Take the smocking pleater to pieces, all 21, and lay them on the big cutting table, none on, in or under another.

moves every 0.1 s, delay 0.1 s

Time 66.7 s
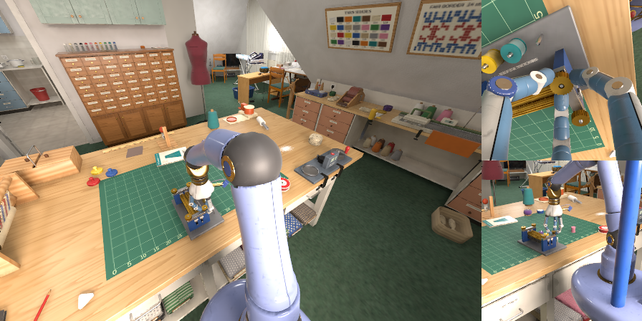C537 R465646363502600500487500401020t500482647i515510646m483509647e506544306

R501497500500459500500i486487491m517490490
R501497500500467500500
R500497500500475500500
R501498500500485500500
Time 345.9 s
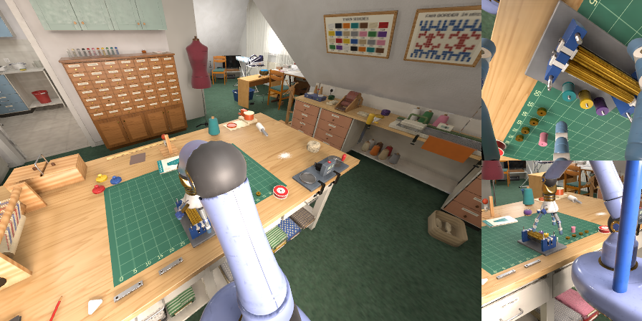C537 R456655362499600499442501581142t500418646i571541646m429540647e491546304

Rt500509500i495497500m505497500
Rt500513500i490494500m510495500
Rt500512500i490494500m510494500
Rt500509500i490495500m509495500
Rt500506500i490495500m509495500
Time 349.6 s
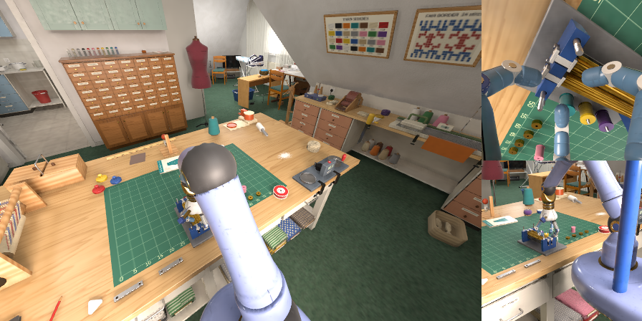C537 R456667364500600498442501581047t500469633i527516633m473516633e486551310

R500505500
hold
hold
R500500500
hold
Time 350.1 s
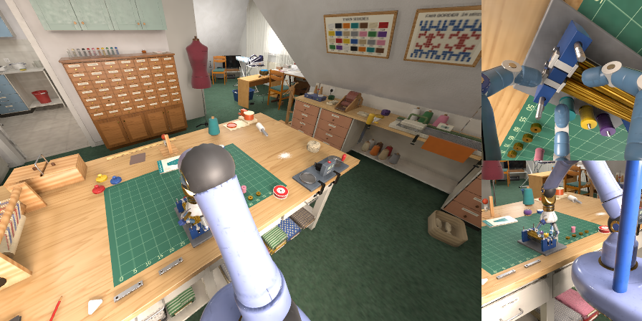C537 R455669364499600499442501581047t500469633i527516632m473516633e486551310

hold
hold
R500501500
hold
R500502501
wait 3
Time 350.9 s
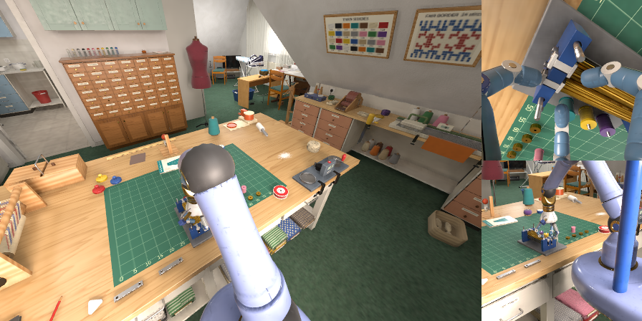C537 R455669364499600499442501581046t500469633i527515632m473516633e486552311

hold
R501496500i501502502
R501490500
R500483499i501501501
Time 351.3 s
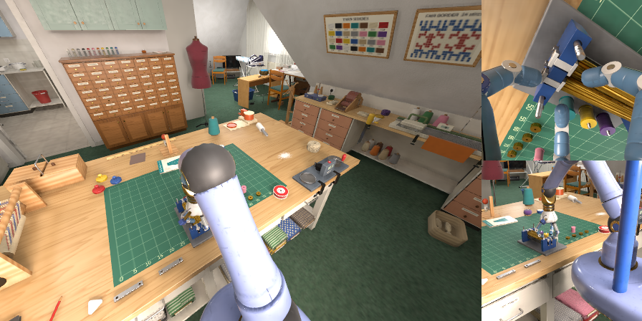C537 R456667364499600499442501581047t500469633i527516633m473516633e486551310

R499480499i500499500
R500483500i500499499
R500489501
R500495501
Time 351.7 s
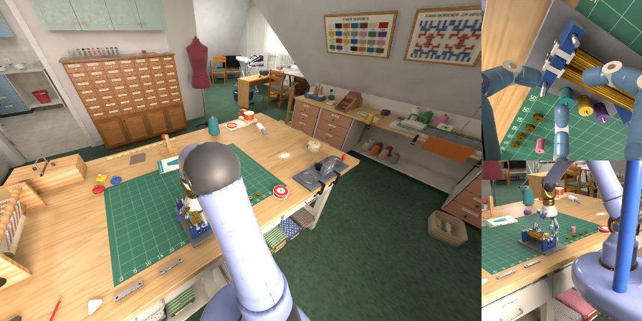C537 R455660364499600499442500581047t500469633i527516633m473516633e488548307

R500498500
hold
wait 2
Rt500494505i505503505m495503505
Rt500481512i519511513m481511513
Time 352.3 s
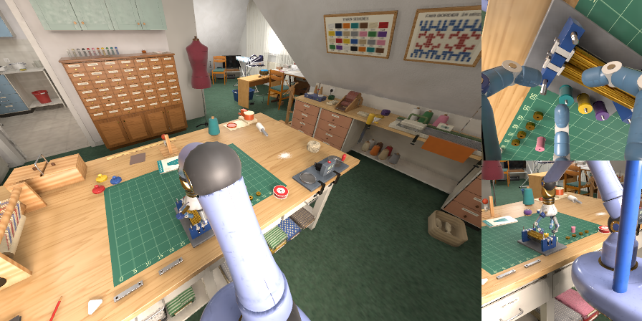C537 R456660364499600499442501581048t500468634i528516633m472516634e489548307

Rt500462515i530517515m470517515
Rt500458509i534520510m465520509
Rt500468502i528516502m472516502
Rt500483498
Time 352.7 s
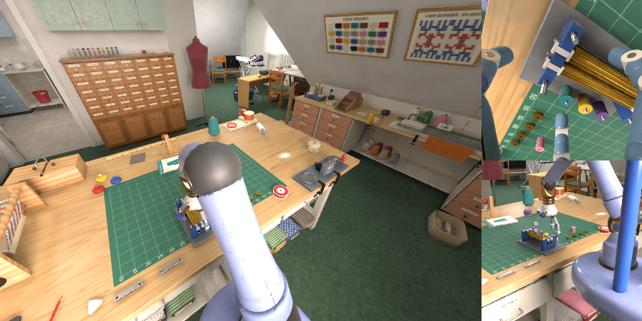C537 R456660364499600499442501581133t500424648i564537648m436537648e489548307

hold
hold
R500500499500500502500t500505500i498499500m502499500
R500500499501500503500t500514500i493496500m507496500
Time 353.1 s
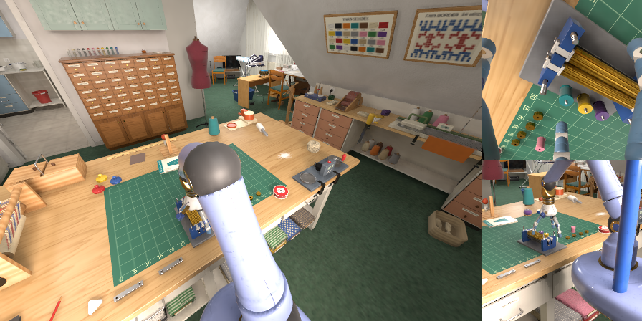C537 R455660364498600499442500581142t500419647i570540647m429541647e489548307

R501500499501500504500i490494500m510494500
R501499498501500506500t500510499i490495499m509495499
R501499497501500507500t500506499i491495499m508495499
R501499497502500508500t500504500i490495500m509495500
